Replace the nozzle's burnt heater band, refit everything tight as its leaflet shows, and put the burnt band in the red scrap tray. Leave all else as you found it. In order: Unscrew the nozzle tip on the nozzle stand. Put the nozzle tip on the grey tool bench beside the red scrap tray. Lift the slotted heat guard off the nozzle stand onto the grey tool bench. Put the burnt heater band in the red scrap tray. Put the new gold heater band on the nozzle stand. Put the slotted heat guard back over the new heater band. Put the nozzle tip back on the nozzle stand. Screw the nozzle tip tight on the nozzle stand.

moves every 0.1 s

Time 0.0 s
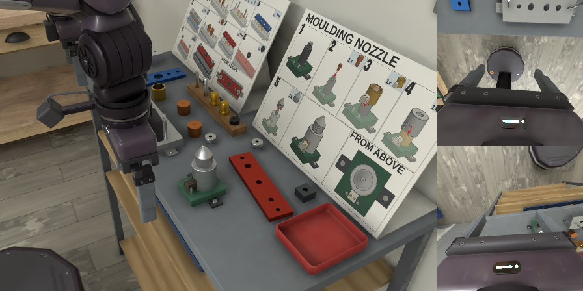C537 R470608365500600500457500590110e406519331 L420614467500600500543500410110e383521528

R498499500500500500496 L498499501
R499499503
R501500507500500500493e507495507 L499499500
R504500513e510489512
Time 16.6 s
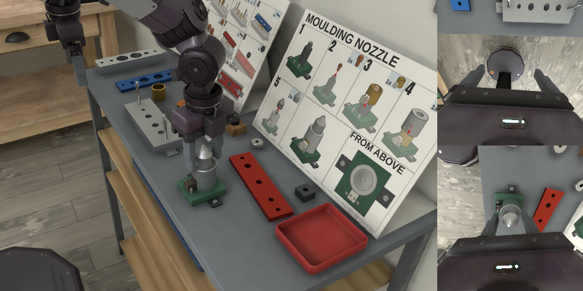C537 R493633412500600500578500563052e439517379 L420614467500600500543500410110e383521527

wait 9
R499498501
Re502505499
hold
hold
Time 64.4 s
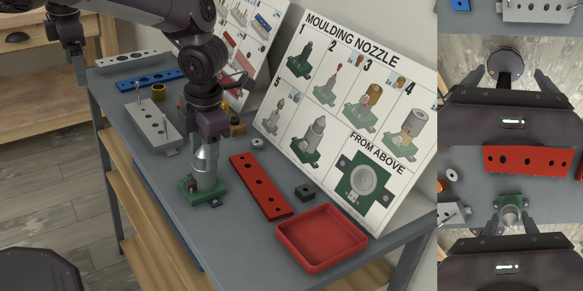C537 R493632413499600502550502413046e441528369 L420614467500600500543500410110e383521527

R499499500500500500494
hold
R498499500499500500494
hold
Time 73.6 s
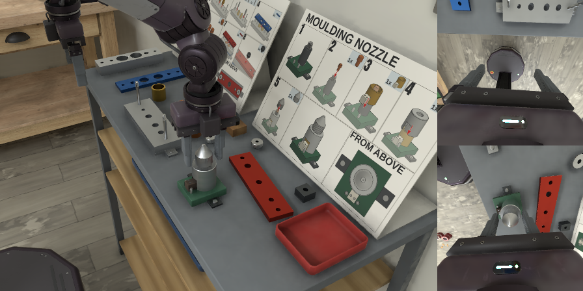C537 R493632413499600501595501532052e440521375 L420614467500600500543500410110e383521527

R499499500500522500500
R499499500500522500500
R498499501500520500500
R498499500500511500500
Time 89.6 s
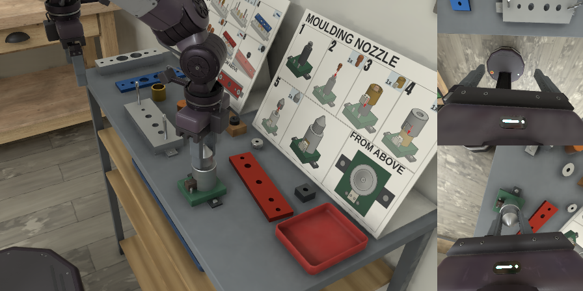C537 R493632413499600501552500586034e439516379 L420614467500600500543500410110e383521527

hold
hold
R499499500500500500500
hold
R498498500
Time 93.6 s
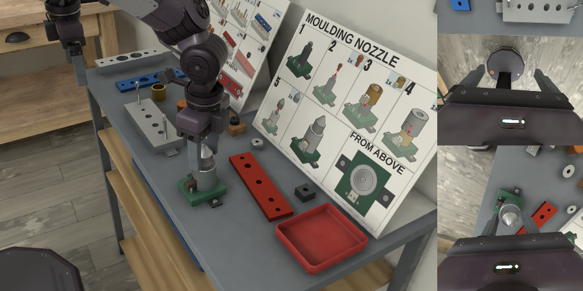C537 R493632413499600501551500586052e439518378 L420614467500600500543500410110e383521527

R498499500499505499495
R497500500499511498492
R498499500499517499500
R499499500500525500500
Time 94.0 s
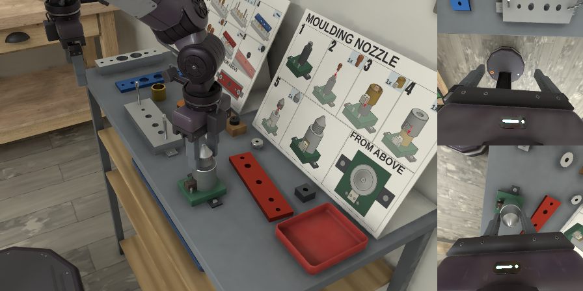C537 R493632413500600500568500574044e439518377 L420614467500600500543500410110e383521527

R499499501500537500500
R498499500500547500500
R498499500500551500500e504515490
R498499500500551500500
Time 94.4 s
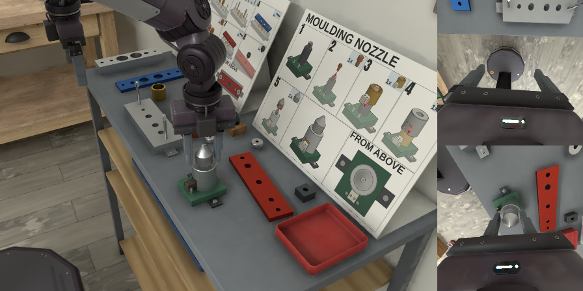C537 R493632413500600500599500511044e440522373 L420614467500600500543500410110e383521527

R499499500500551500500
R499499500500551499500
R498499500499551500500e503514495
R498499500500552500500
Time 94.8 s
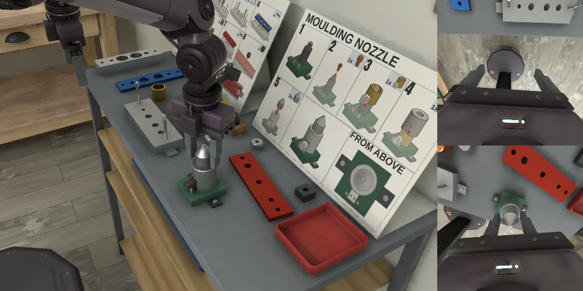C537 R493632413500600500577500437044e441528369 L420614467500600500543500410110e383521527

R498499500500552500500
R498499501500551500500e502503503
R499499501500551500500
R499499501500552500500e502501504
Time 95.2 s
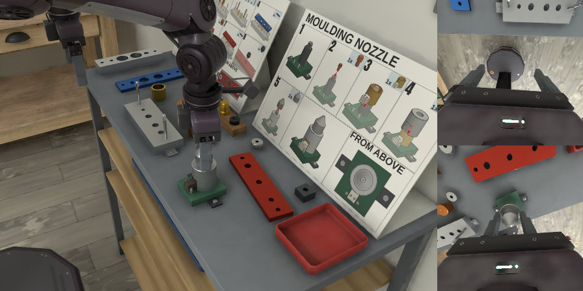C537 R493632413500600500508500400044e441530368 L420614467500600500543500410110e383521527

R499499500500552500500e501498505
R498498500500551500500
R498499500500551500500e502501504
R499499500500552500500
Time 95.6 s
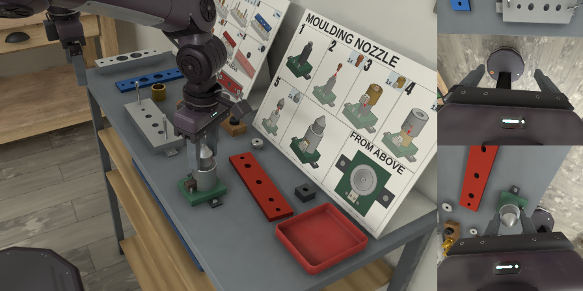C537 R493632413500600501434500425044e441530368 L420614467500600500543500410110e383521527

R499499501500552500500e502501504
R498500500499552500500e501499505
R498498501499551500500
R498499500500551500500e501500504
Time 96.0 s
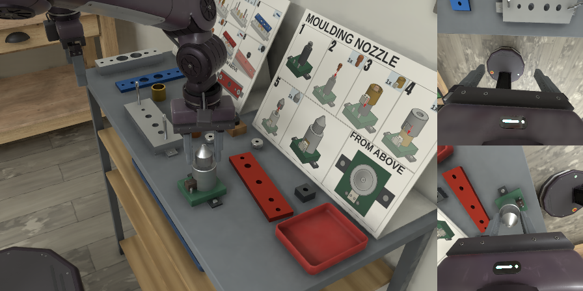C537 R493632413500600500401500485044e441530368 L420614467500600500543500410110e383521527

R498499500500552500500
R498498500500552500500e501500503
R498499500500551500500
R499499500500549500500e501501503
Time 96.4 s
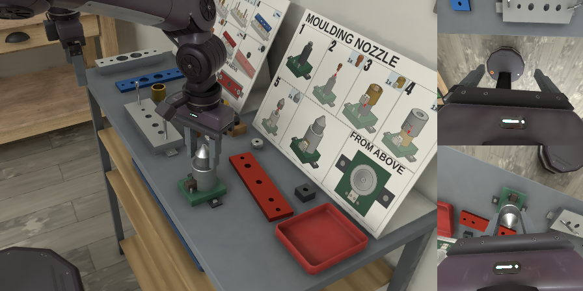C537 R493632413500600500426500568044e441530368 L420614467500600500543500410110e383521527

R499499500500541500500
R498498501500529499500e501500503
R498499500500515500500
R499499500500504500500
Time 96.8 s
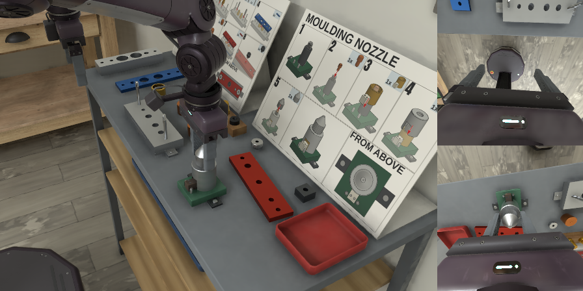C537 R493632413500600500456500590044e441530368 L420614467500600500543500410110e383521527

hold
hold
R498499500500500500494
hold
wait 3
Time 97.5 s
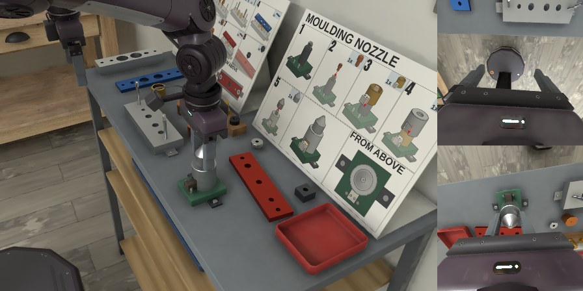C537 R493632413500600500456500590038e441530368 L420614467500600500543500410110e383521527

R499499501500500500494
hold
R499499500500500500494
hold
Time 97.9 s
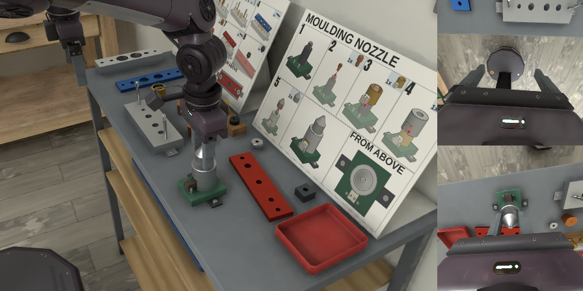C537 R493632413500600500456500590034e441530368 L420614467500600500543500410110e383521527

hold
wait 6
R499499500500489499500
R499499500500476499500
R499499501500464500500
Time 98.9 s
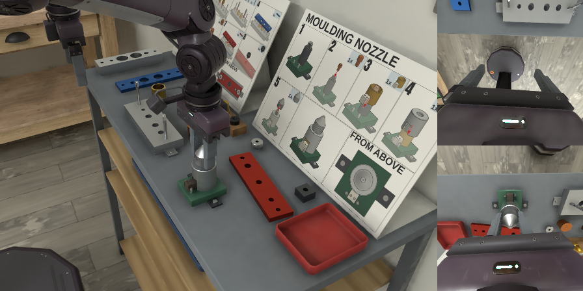C537 R493632413500600500440500580034e441529368 L420614467500600500543500410110e383521527

R499499501500454500500
R499499501500450500500
R499499501500450500500
R498499501500450500500
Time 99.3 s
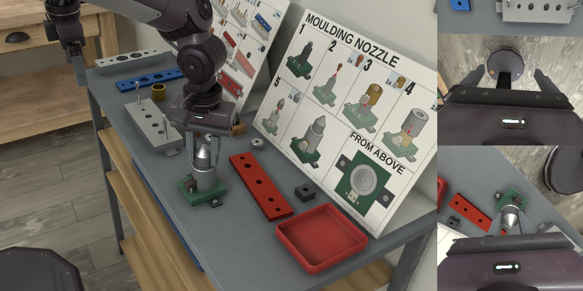C537 R493632413500600500402500519034e440524372 L420614467500600500543500410110e383521527

R498499501500449500500
R498499501500449500500e500495509
R497499501500450500500e501500504
R497499501500450500500e502501503
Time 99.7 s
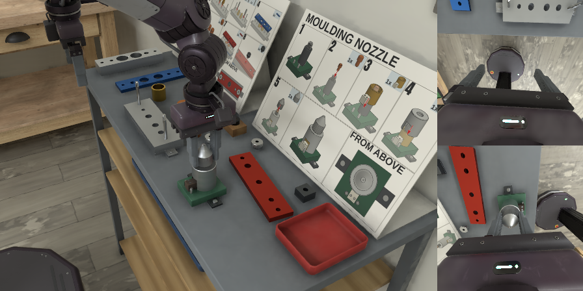C537 R493632413500600500412500452034e440521375 L420614467500600500543500410110e383521527

R497499501500449500500e502501503
R497499501500449500500e501502503
R497499501500449500500e501503502
R496499501500449500500e502504501
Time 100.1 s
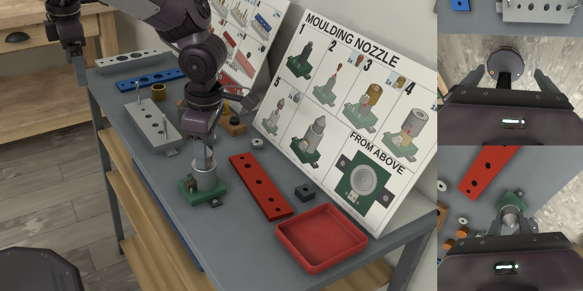C537 R493632413500600500481500402034e440521375 L420614467500600500543500410110e383521528

R496499500500450500500e501501503
R496499500500450500500e501501503
R496499500500450500500e502503501
R496499500500449500500e502504501
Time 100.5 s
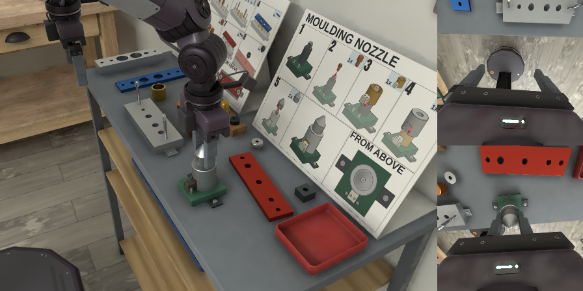C537 R493632413500600500556500417034e440520375 L420614467500600500543500410110e383520528

R497499499500449500500e501502503
R497499499500449500500e502502503
R497499499500450500500e502503501
R497500499500450500500e502503502
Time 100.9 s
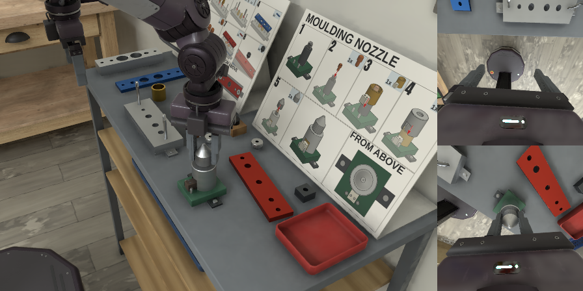C537 R493632413500600500598500481034e440520375 L420614467500600500543500410110e383520527

R497500499500451500500e502503502
R498500499500460500500
R498500499500472500500e501502503
R498499499500485500500
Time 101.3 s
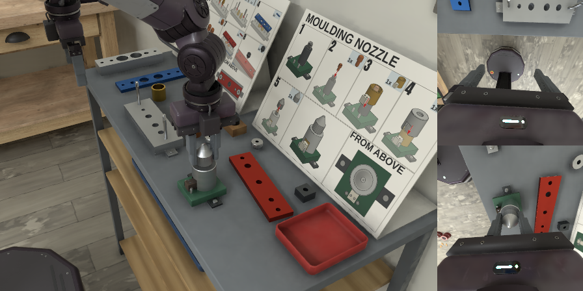C537 R493632413500600500591500541034e440520375 L420614467500600500543500410110e383521527

R498498498e502505498
R498497498
hold
hold
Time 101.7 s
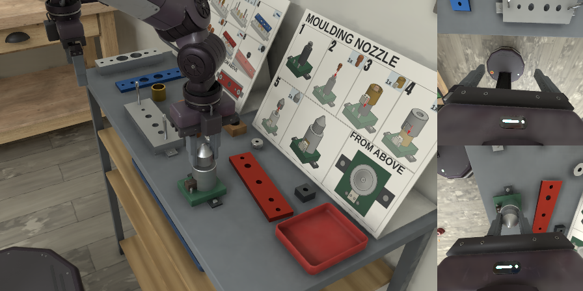C537 R493632413500600500589500545034e440521374 L420614467500600500543500410110e383520527

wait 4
R498499500500500500500
hold
hold
hold
R498499500500500500500
hold
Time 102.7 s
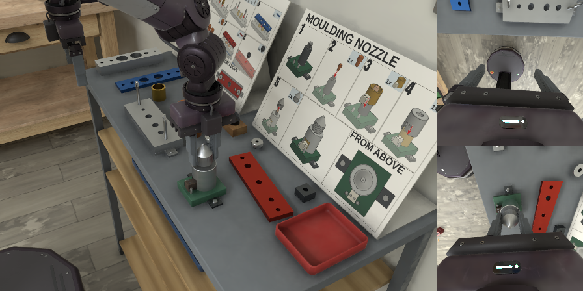C537 R493632413500600500589500546034e440521374 L420614467500600500543500410110e384520527

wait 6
R498499500500500500515
R498499501500500500510
hold
hold
hold
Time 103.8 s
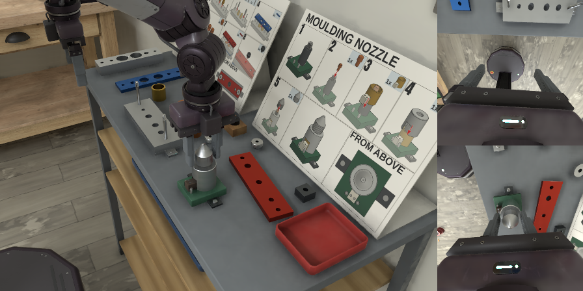C537 R493632413500600500589500546045e440521374 L420614467500600500543500410110e383521527

hold
hold
R499499499500501500500
R499499498500503499500
R498498499500511499500
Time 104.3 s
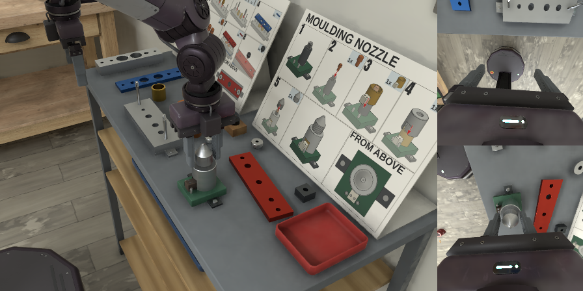C537 R493632413500600500590500544044e440521374 L420614467500600500543500410110e383521527

R498498500500522500500
R498499500500536500500
R499500500500547500500
R499499500500551500500e504515495
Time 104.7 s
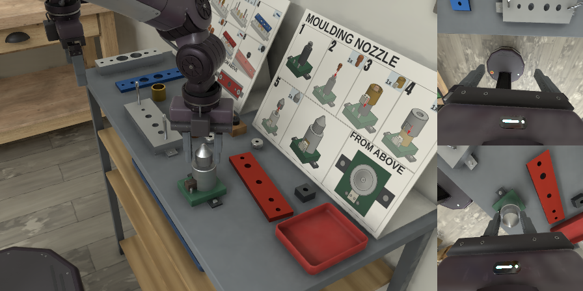C537 R493632413500600500600500493044e440524371 L420614467500600500543500410110e383521527

R499499500500552500500
R498499500500553500500
R498499501500553500500
R498498500500552500500
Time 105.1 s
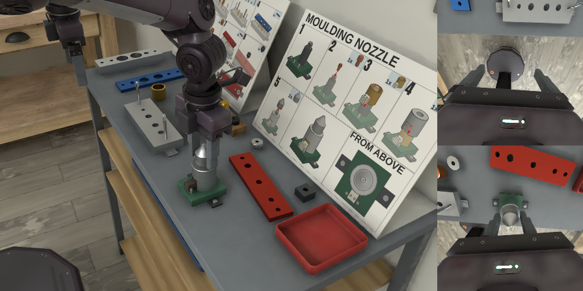C537 R493632413500600500555500417044e441529368 L420614467500600500543500410110e383521527

R498499500500552500500e502502503
R499499500500553500500
R499498501500552500500e502501504
R499499500500552500500
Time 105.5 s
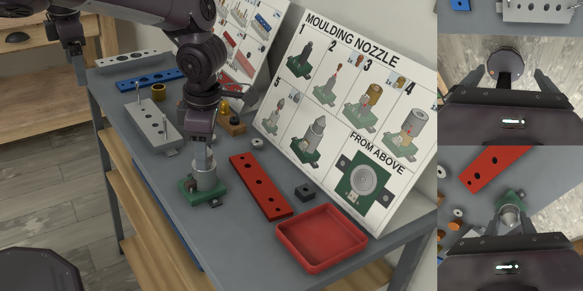C537 R493632413500600500478500402044e441530368 L420614467500600500543500410110e383520527

R498499500500553500500e501500505
R498500500500553500500
R499498501500552500500e502500505
R499498500500553500500e502498505
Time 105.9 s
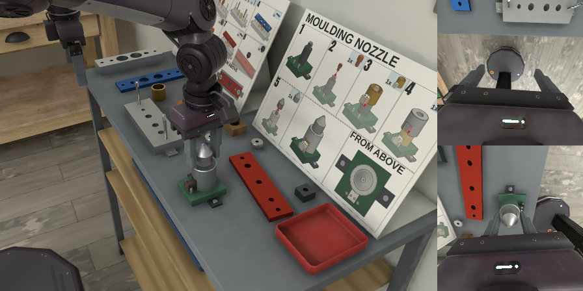C537 R493632413500600501414500449044e441530368 L420613467500600500543500410110e383521527

R498499500500552500500
R498500500500552500500e502503503
R499499500499553500500
R498498501500553500500e501499505
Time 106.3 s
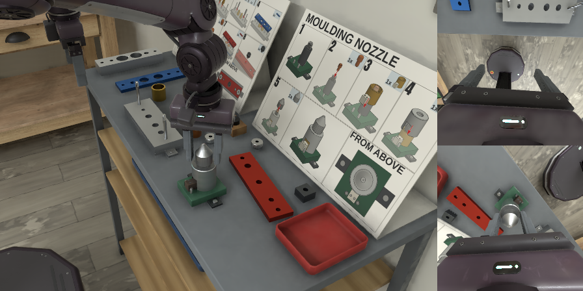C537 R493632413500600500404500528044e441530368 L420614467500600500543500410110e384520527

R498499500500552500500
R498498500500552500500e501500504
R498499500500552500500e501499504
R499499501500542500500e502499505
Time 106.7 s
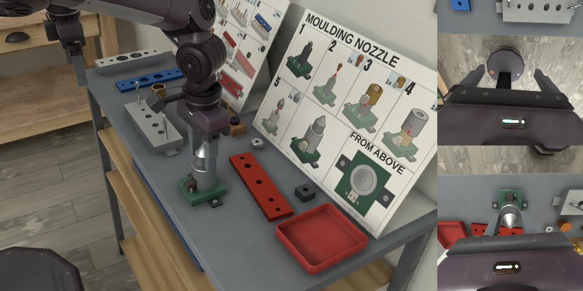C537 R493632413500600500452500588044e441529368 L420614467500600500543500410110e383521527

R499499500500531500500
R498499500500517500500
hold
hold
R499499501500500499494
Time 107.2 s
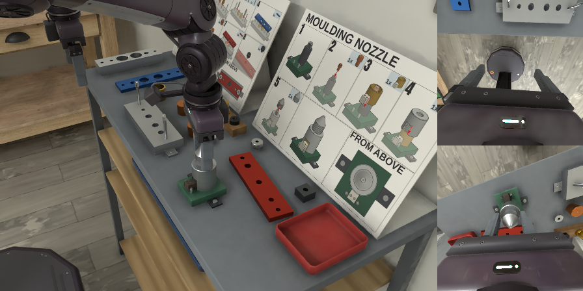C537 R493632413500600500472500596044e441530368 L420614467500600500543500410110e384520527

hold
R498499500500500500500
hold
R499499500500500500494
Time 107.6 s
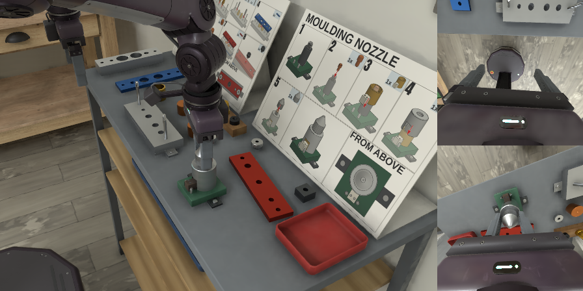C537 R493632413501600500472500596038e441530368 L420614467500600500543500410110e384520527

hold
R498499500500500500494
R498499500
R498499500500498500494
